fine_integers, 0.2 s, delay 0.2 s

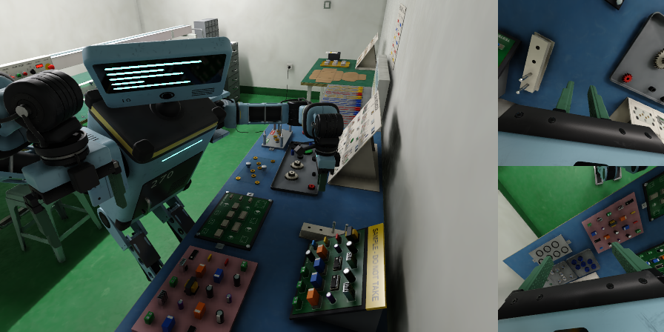R 378 -395 345, 0 0 -100, 0 100 0, 110. L 538 246 116, -1 0 -100, -50 87 0, 27. Base. Camera 843 -562 682, -51 69 -51, 81 58 -2
37834,-39479,34496,0,31399,-32,11000,53839,24612,11575,8124,-30280,-53,2743,0,0,0

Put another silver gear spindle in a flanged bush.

37839,-39494,34508,-9,31399,-10,11000,60544,17364,11325,4970,-31022,-39,2244,-4,7,1
